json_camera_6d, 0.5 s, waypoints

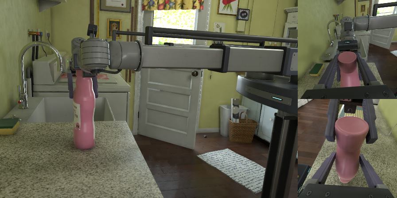R -210 -16 820, 22 76 -61, -95 2 -32, 65. L -206 -99 803, -35 1 94, 93 -2 35, 48. Camera 345, 6 -97 -22
{"right": {"position": [-0.210, -0.016, 0.820], "rotation": [0.225, -0.653, -0.723, -0.949, 0.022, -0.316], "gripper": 0.065}, "left": {"position": [-0.206, -0.099, 0.803], "rotation": [-0.026, -1.000, 0.001, 0.935, -0.024, 0.354], "gripper": 0.048}}

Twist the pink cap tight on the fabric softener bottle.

{"right": {"position": [-0.210, -0.017, 0.820], "rotation": [0.241, -0.658, -0.713, -0.940, 0.025, -0.341], "gripper": 0.055}, "left": {"position": [-0.206, -0.097, 0.803], "rotation": [0.020, -1.000, 0.020, 0.987, 0.022, 0.158], "gripper": 0.039}}
